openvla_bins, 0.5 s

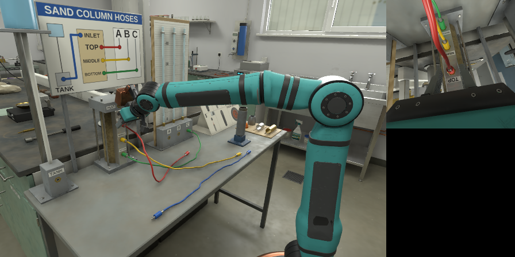R -284 -19 957, -62 40 67, -63 25 -74, 40. Base. Camera 1371, 4 -93 -36

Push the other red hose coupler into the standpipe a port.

148 115 107 128 128 128 93 128 128 128
